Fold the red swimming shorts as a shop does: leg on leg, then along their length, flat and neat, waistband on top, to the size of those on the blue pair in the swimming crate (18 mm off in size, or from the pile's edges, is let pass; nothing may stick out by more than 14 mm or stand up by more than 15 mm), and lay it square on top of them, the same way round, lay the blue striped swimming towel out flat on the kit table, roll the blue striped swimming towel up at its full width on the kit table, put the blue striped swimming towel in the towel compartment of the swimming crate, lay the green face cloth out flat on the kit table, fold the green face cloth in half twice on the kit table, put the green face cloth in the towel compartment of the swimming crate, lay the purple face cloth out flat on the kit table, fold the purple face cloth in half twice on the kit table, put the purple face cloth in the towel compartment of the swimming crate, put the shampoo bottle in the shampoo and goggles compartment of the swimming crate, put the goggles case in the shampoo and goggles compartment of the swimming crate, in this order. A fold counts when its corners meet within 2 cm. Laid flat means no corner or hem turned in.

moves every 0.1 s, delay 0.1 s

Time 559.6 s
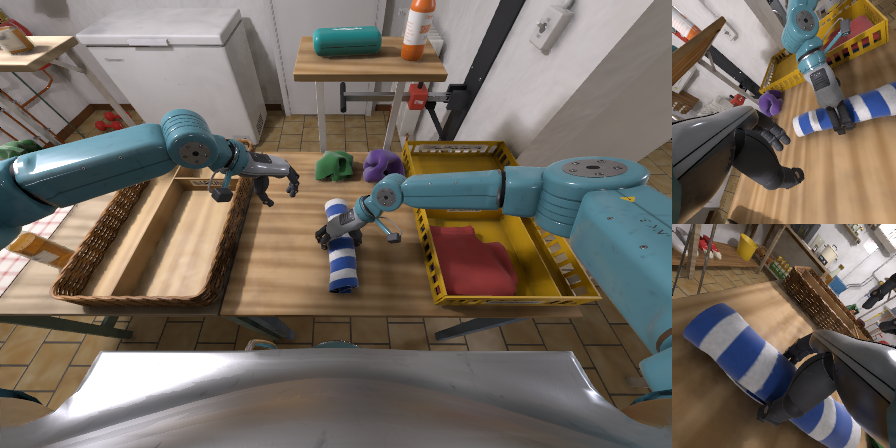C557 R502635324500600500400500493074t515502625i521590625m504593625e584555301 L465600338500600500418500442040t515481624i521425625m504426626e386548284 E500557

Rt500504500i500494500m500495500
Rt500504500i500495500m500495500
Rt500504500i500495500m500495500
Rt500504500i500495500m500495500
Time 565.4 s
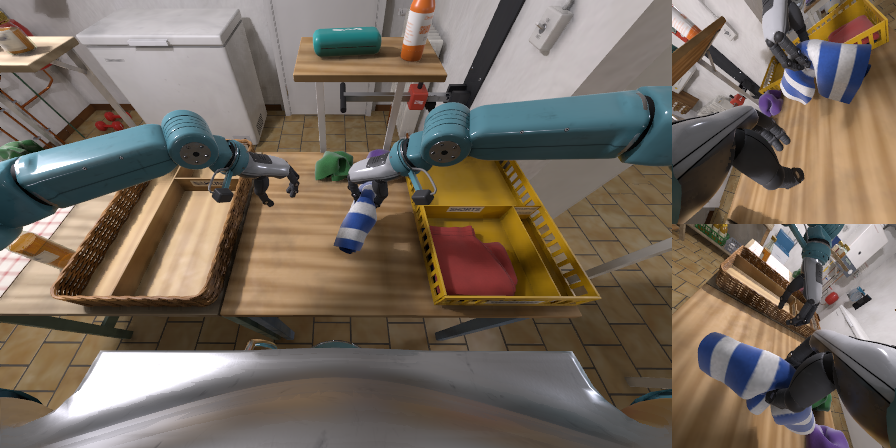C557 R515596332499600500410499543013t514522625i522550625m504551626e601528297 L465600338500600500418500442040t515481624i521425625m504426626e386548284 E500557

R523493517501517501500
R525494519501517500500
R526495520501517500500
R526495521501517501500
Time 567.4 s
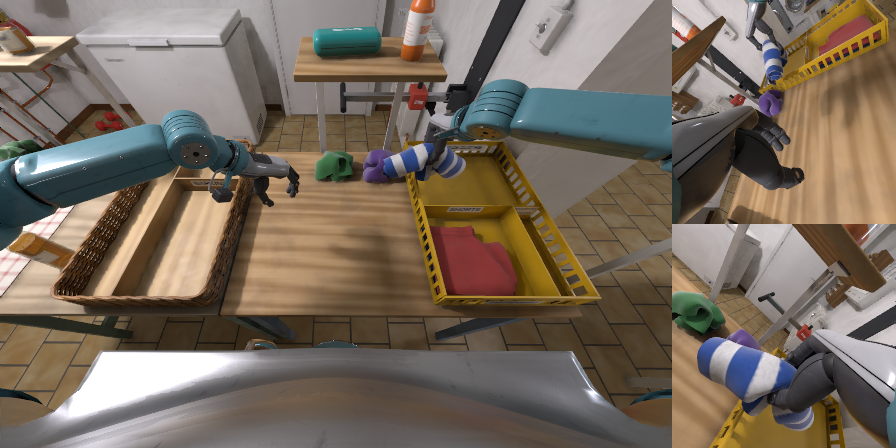C557 R558591368500599510500490599013t512522625i522549625m504551626e611530290 L465600338500600500418500442040t515481624i521425625m504426626e386548284 E500557

hold
hold
hold
R500500500 B500496500
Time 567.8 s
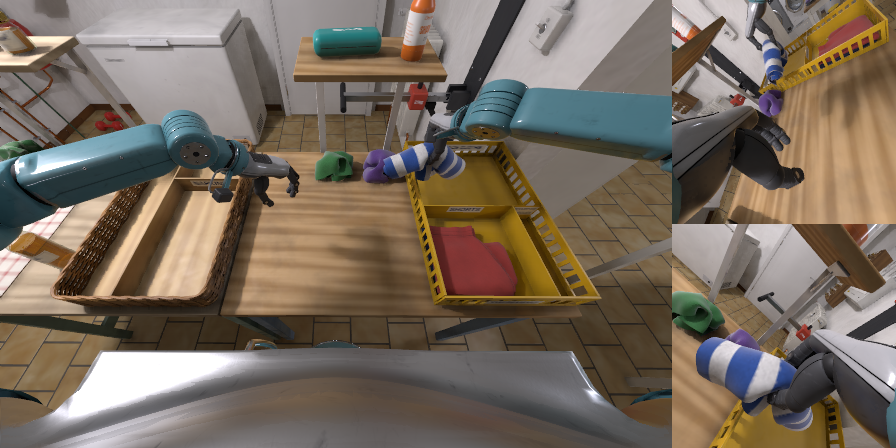C557 R558591368500599510500490599013t512522625i522549625m504551626e611530290 L465600338500600500418500442040t515481624i521425625m504426626e386548284 E500557

B500485500
B500470501
B501456501
B501447501
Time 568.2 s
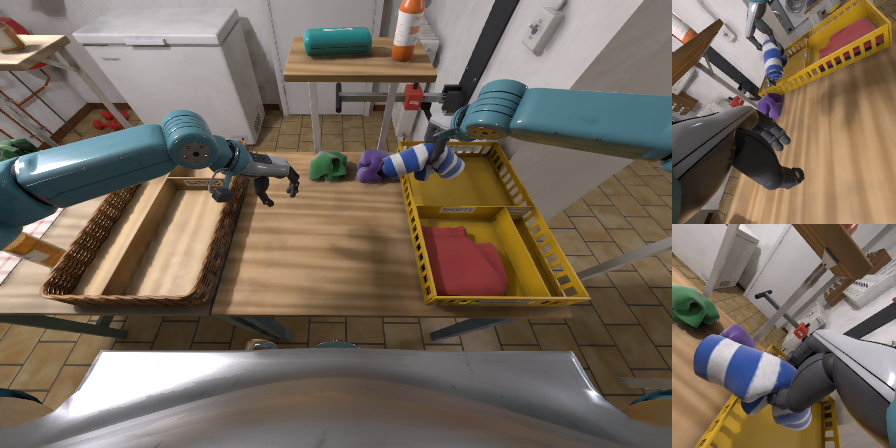C557 R558591368501599510500490599013t512522625i522549625m504551626e609530290 L465600338500600500418500442040t515481624i521425625m504426626e384548284 E500557

B500442501
B500442501
B501445501
B501453501
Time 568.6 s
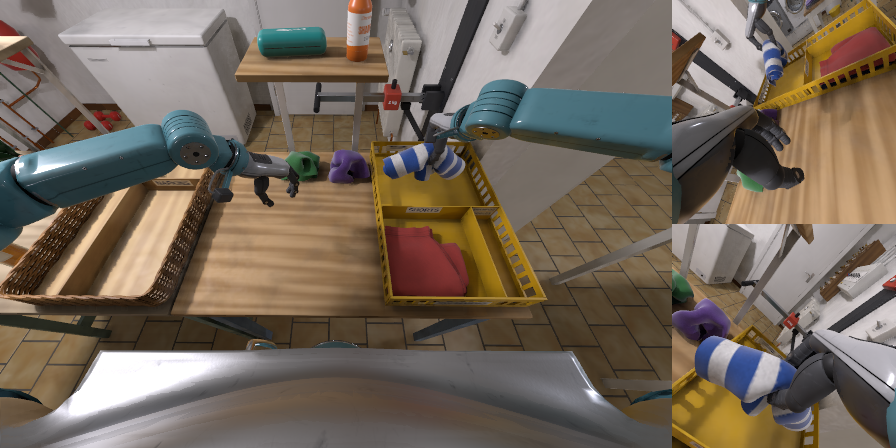C557 R558591368500599510500490599013t512522625i522549625m504551626e607530290 L465600338500600500418500442040t515481624i521425625m504426626e382548284 E500557

B500464501
B500478500
B500492500
hold
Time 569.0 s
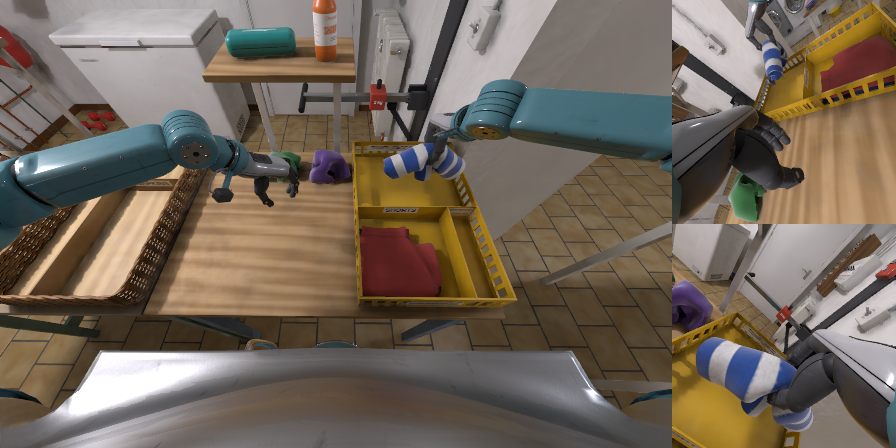C557 R557592368500599510500490599013t512522625i522549625m504551626e610530290 L465600338499600500418500442040t515481624i521425625m504426626e384548284 E500557

hold
hold
hold
hold
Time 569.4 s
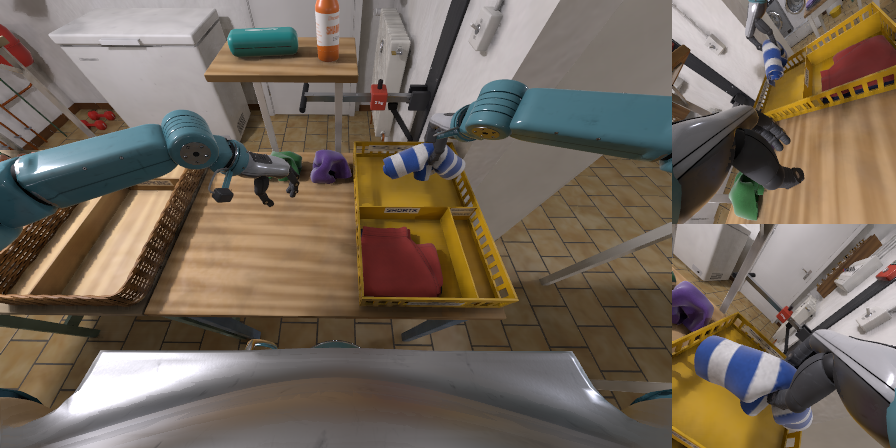C557 R558591368500599510500490599013t512522625i522549625m504551626e611530290 L465600338500600500418500442040t515481624i521425625m504426626e385548284 E500557

hold
hold
hold
hold
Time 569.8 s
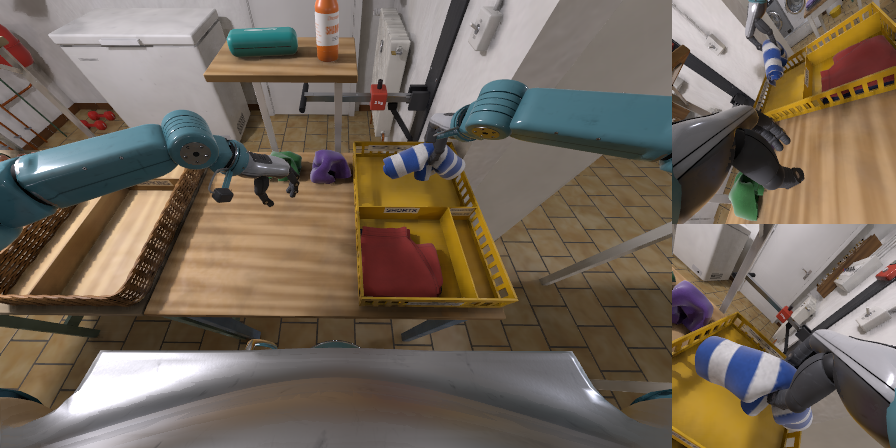C557 R558591368500599510500490599013t512522625i522549625m504551626e611530290 L465600338500600500418500442040t515481624i521425625m504426626e386548284 E500557

hold
hold
hold
hold
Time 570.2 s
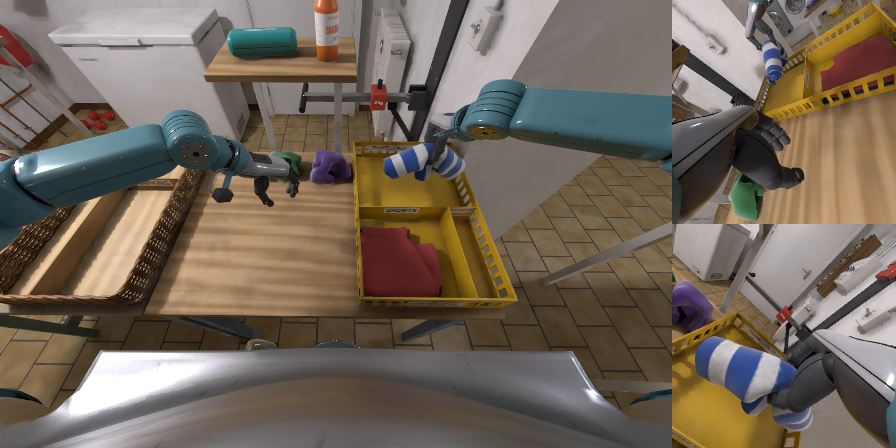C557 R558591368500599510500490599013t512522625i522549625m504551626e611530290 L465600338500600500418500442040t515481624i521425625m504426626e386548284 E500557

hold
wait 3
R500502500
R500514501501500500500
R500526502503500500500
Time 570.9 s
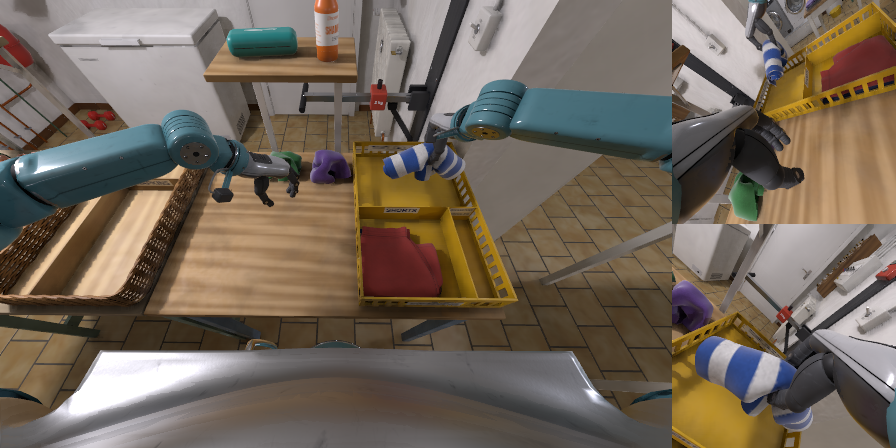C557 R558592368500599511500489599013t512522625i522549625m504551626e611532290 L465600338500600500418500442040t515481624i521425625m504426626e386548284 E500557

R500532503504501500500
R500530505504501500500
R500527507504500500500
R501525508504500500500
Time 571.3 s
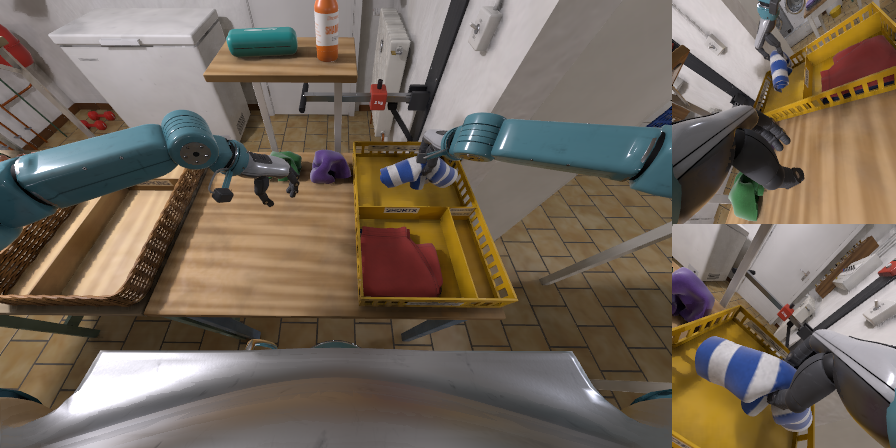C557 R558605370500599516500484599013t512523625i522549625m504551627e609540291 L465600338500600500418500442040t515481624i521425625m504426626e386548284 E500557

R500521509504500500500e493512504
R500518510504500500500e492509505
R500514513504500500500e492511504
R500512515505501500500e491512504
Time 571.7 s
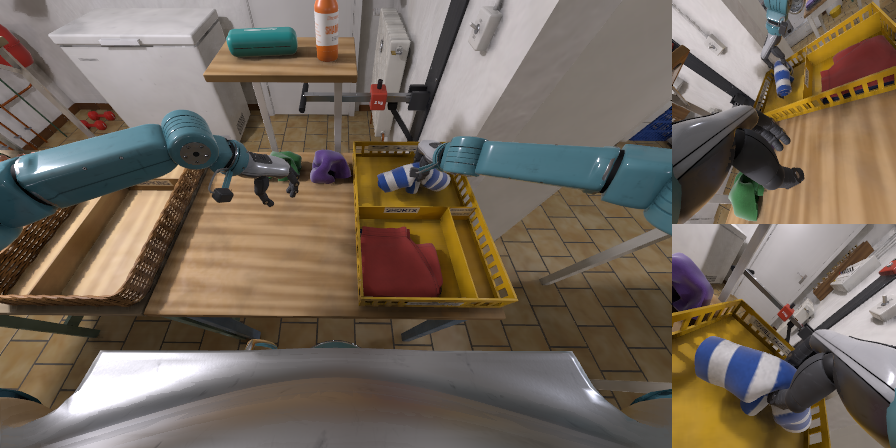C557 R558613374500598520500480598013t512523624i522549625m504551627e606543292 L465600338500600500418500442040t515481624i521425625m504426626e386548284 E500557

R500510518505501500500
R500509520505500500500
R500508521505500500500
R501507521505500500500
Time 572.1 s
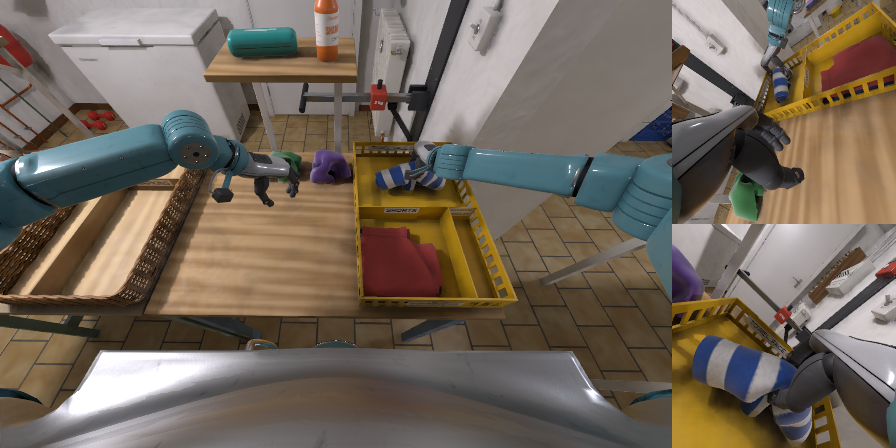C557 R558618381500596526500474596013t512523624i522549625m504552627e602548295 L465600338500600500418500442040t515481624i521425625m504426626e386548284 E500557

R501507521504500500500
R500506520503500500500
R500506519503500500500
R500505519
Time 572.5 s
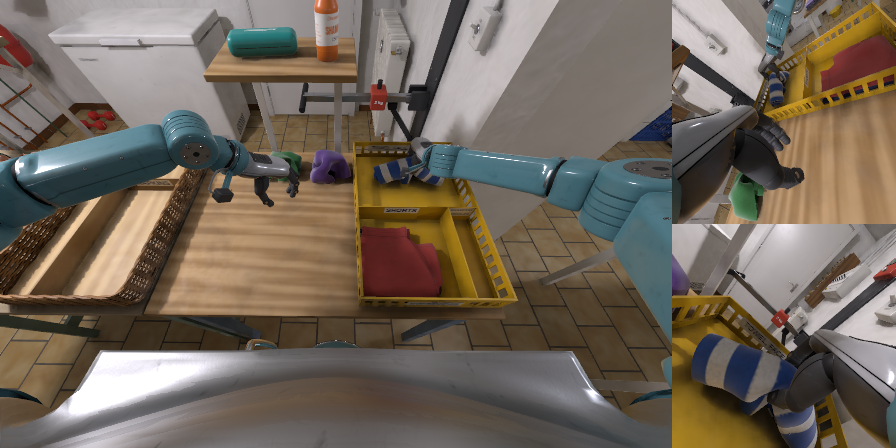C557 R558621390500595531500469595013t512523624i522549625m504552627e595552297 L465600338500600500418500442040t515481624i521425625m504426626e386548284 E500557

R500506517502500500500
R500506514
R501507512
R500507510501501500500
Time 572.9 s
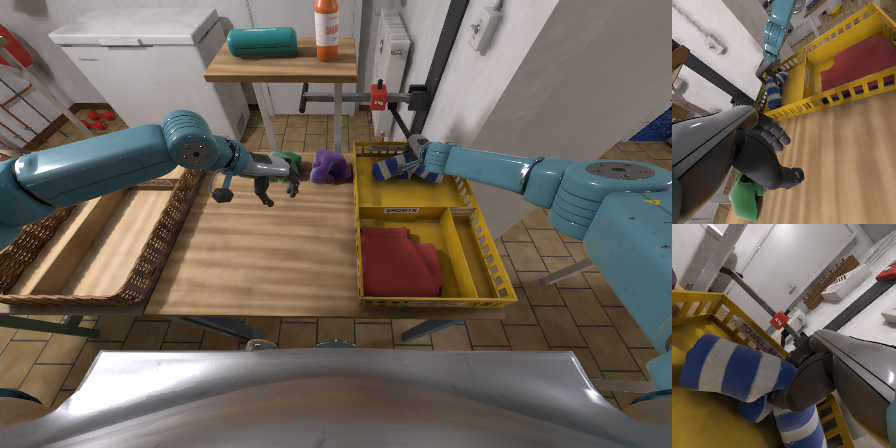C557 R558623398500594533500467594013t512523624i522549625m504552627e588555300 L465600338500600500418500442040t515481624i521425625m504426626e386548284 E500557

R500508508
R500509508
R500509507
R500508505
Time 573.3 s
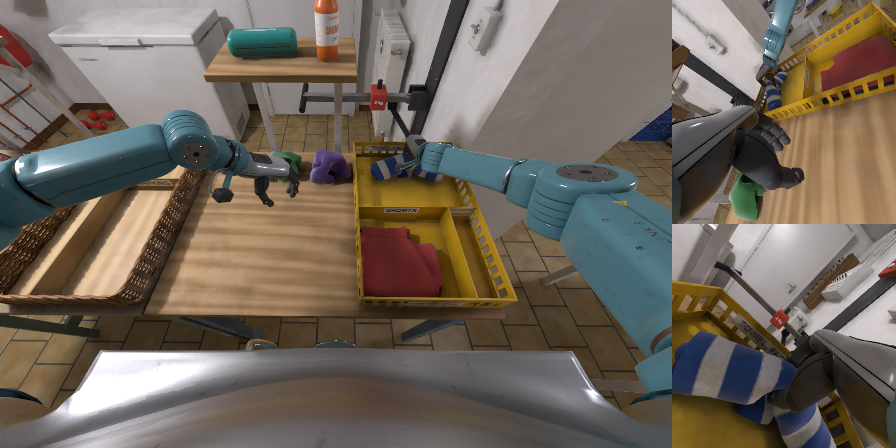C557 R558627402500594534501466594013t512523624i522549625m504552627e581558301 L465600338500600500418500442040t515481624i521425625m504426626e386548284 E500557

R500507504
R500507503501500500500
R500507503
R501506502
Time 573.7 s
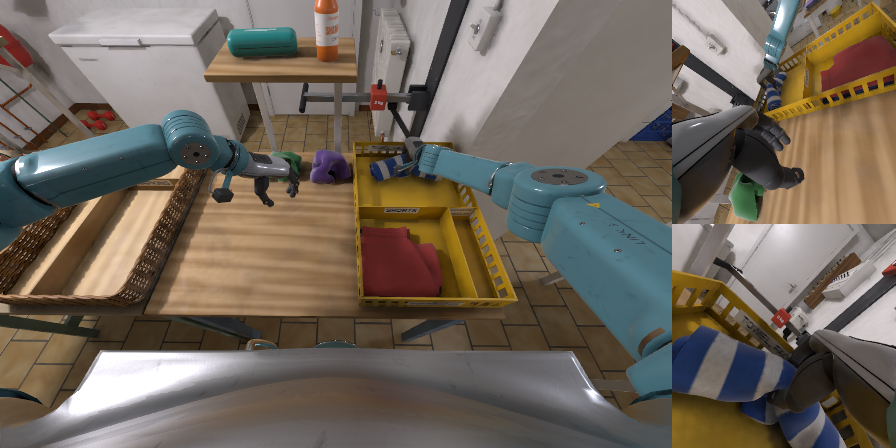C557 R558630403500594534500466594012t513523624i522549625m504552627e575561302 L465600338500600500418500442040t515481624i521425625m504426626e386548284 E500557

R500506502
R500506501
R500505501
hold
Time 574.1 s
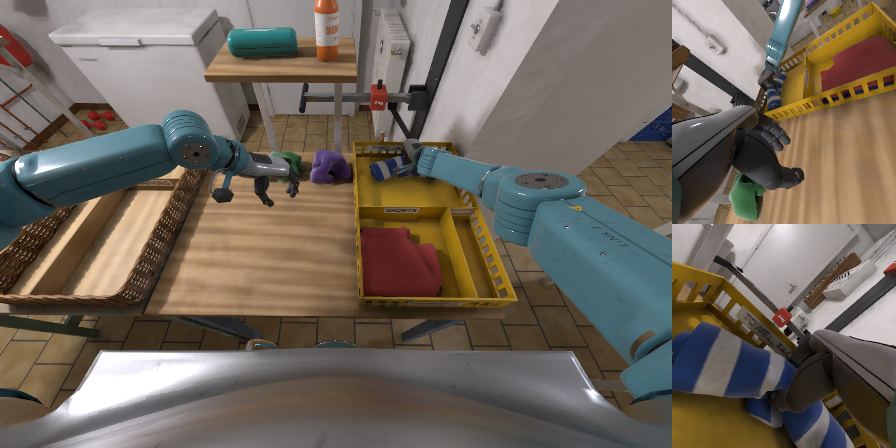C557 R558632404500594535500465594012t513523624i522550625m504552627e571563302 L465600338500600500418500442040t515481624i521425625m504426626e386548284 E500557

hold
hold
R500500498498500500500i499494498m500496497
R500499497496500500500t503512499i499500499m500501498
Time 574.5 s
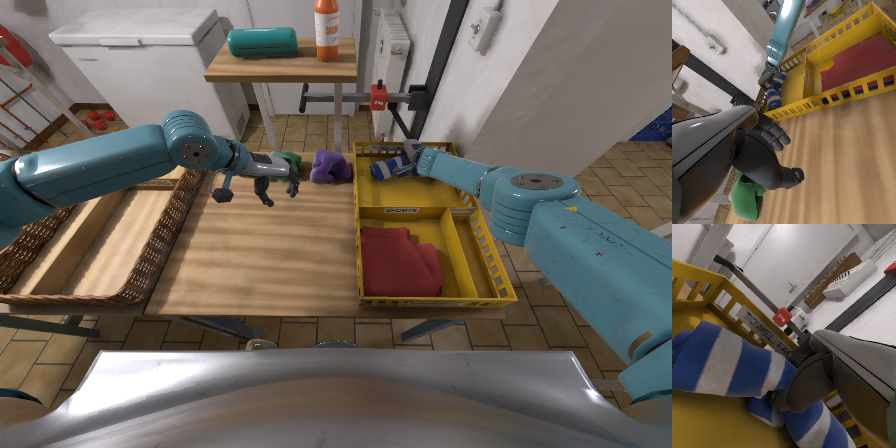C557 R558632404500594535500465594012t513523624i522550625m504552627e571563302 L465600338500600500418500442040t515481624i521425625m504426626e386548284 E500557

R501499496496500500500t502505500i499512501m500511499
R501498497496500500500t502510500i500509500m500507499
R500498498496500500500t503504500i500514498m500511499
R499498499496500500500t502496500i500517497m500514499e497491504
